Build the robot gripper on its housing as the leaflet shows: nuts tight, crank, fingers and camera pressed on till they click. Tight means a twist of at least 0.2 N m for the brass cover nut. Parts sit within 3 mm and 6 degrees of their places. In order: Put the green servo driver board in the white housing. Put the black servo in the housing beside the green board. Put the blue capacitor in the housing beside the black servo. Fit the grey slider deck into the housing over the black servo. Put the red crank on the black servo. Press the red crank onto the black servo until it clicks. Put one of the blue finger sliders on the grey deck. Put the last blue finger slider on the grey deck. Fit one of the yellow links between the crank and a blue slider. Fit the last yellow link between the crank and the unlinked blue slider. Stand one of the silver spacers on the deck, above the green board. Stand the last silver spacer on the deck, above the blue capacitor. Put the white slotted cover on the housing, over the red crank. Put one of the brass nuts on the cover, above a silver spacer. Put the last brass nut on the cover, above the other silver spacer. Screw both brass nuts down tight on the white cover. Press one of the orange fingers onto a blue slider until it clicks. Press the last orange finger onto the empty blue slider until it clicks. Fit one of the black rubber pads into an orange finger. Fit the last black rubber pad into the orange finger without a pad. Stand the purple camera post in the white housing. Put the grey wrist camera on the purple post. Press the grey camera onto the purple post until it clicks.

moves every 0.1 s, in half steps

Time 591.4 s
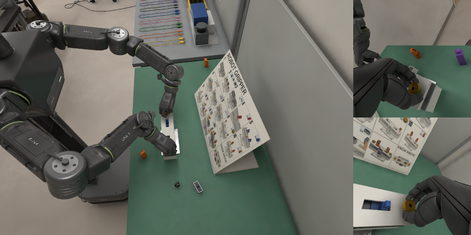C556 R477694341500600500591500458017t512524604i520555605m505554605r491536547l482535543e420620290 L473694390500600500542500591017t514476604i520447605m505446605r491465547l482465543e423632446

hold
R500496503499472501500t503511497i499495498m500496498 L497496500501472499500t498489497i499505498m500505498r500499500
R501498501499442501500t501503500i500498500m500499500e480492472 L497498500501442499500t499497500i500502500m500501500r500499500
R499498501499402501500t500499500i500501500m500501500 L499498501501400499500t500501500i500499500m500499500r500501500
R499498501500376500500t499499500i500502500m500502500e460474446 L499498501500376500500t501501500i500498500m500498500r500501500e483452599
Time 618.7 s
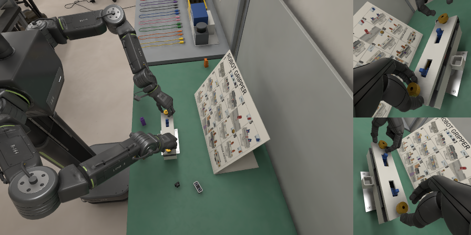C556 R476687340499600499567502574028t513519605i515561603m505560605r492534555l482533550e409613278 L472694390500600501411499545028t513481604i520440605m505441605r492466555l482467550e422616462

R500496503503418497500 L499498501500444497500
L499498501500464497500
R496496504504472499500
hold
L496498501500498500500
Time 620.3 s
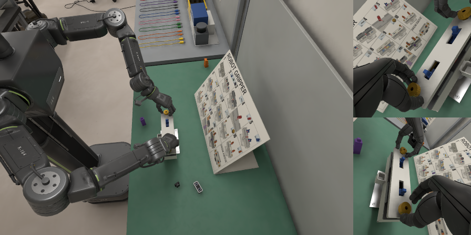C556 R477691341500600500542500591029t513519605i515561603m505560605r492534555l482533550e411620280 L473694390500600501403500526028t513481604i520440605m505441605r492466555l482467550e422619460

R497528503
R499520501
hold
R497504503
hold
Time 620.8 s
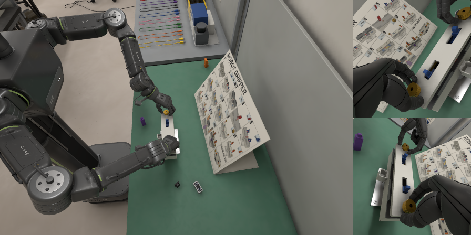C556 R477695341501600500542500591029t513519605i515561603m505560605r492534555l482533550e412622281 L472694390500600501403500526028t513481604i520440605m505441605r492466555l482467550e422619459

hold
hold
R500498508t500504499i500503500m500498500 L507498501t500498500i500502500m500503500
R504498516t500507499i500501500m500495500 L514500503499500501500t500496500i500504500m500505500
R504498516t500506500 L516500501i500504500m500505500
Rt499500500m501495500 Lt500501500i500504500m500505500
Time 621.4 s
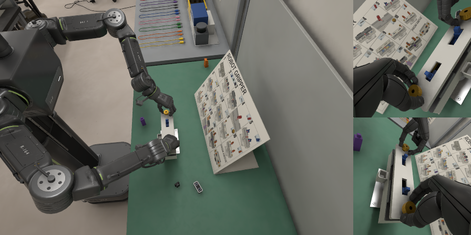C556 R477695342501600500542500591027t513519605i515561602m505557605r492534555l482533550e413622282 L474694389500600500403500526025t513482605i520443605m505445605r492466555l482467550e422619459

Rt500502499m501495500 Li500504500m500505500
Ri500501500m501495500 Li500504500m500505500
Ri500506500m500494500 Lt500498500i500504500m500505500
Rt500503500m500494500 Li500504500m500505500
Rt500503500m500494500 Li500504500m500505500
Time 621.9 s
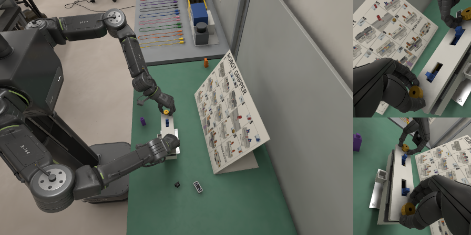C556 R478695343501600500542500591029t512515605i516566603m505548606r492534555l482533550e413622283 L475694389500600500403500526022t513486605i520450605m505453606r492466555l482467550e422619459

Ri500503500m500494500 Li499505500m500501499
Rt501511498i500498500m500496498 Li499505500m500500499
R497498503500502500500t503531490i500488499m499488492r500500498l500501499 L497500503500502500500i500505500
R499500501500514500500t505545479i500479497m498481487l500500498 L497498503500514500500t499495499i500503500
R500498503500528500500t506548474i500480496m498478485r500500498l501500498 L497498500499528499500t501477495i498508497m499509496r500500499l500500499
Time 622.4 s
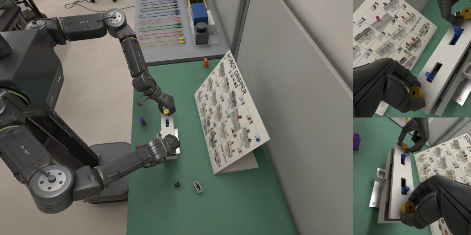C556 R478695342501600499543500590019t513519604i516556602m505546605r492534554l482533549e413622282 L475695389500600500404500527020t513486605i520455606m505453605r492466555l482467550e422619459

R500498508500540500500i500486496m499477484r500500498l501500498 L499498501499540499500t504460484i496516491m499517490r500500498l500500498
R499496510500544500500m498476484r500500498l501500498 L497498503499544499500t507450474i495521487m498522486l501500498
R499496510501536501500t506545474i501491497r500500498l500500498 L500498503499534499500m499521486r500500498l501499498
Ri501491498r500500498l500500498 Lt501454475i496522487m499522486r500500498l501499498
R492496514501510501500t511543474i501488496m498480486r500500498l500500498 Lt496470481i495520489m498522486r500500498
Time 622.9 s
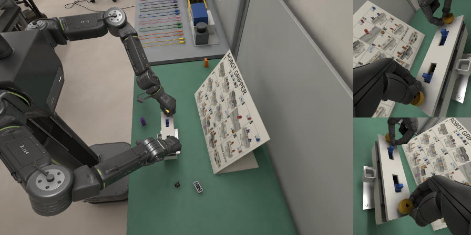C556 R480695341500600500563500577000t507537599i517547601m505539602r492534550l482533545e413617282 L476695388500600500413500548000t525458597i518459603m504464600r492466552l483466547e422618461

R485494516t512532480i501488497m498481489r500500498 L489494511499504499500i495521489m498517489r500500498l500500498
Rm497480488r500500498l500501499 Lt495476483i494522488r500500498
Rt511530479i500492497m496477486r500501498l500501499 Lt494477483i493522487m498514491r500500498l500500498
Rt512531478i499491496m496475483 Li492524486m498515490r500500498
Rm495473481l500501499 Lt494477483i491524485m497516489r500499498l500499498
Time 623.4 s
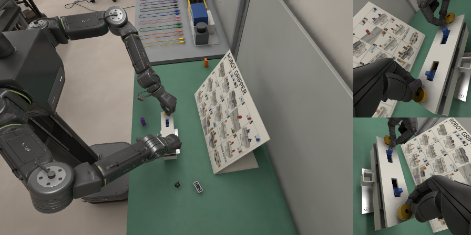C556 R480694343500600500564500577000t509544598i518542601m506545608r492535548l482534543e413616282 L477694389501600500413501549000t527456597i519460605m504467602r492466549l482466544e422618462

Ri499491496r499501499 Lt494476482
Rt510527480i499490495 Lt494475482m497516487r500499499
Rt509526481m495473481 Lt496476483m497515487
R487498496t507518489i498495497m496478485r500500501l500500501 L479496502t494483490i494516491m499508493r500500501l500500501
R486494492t504498501i497503502m498493493r500499503l501499505e500496500 L475492503t491501501i499500499m501493500r500500503l500501502
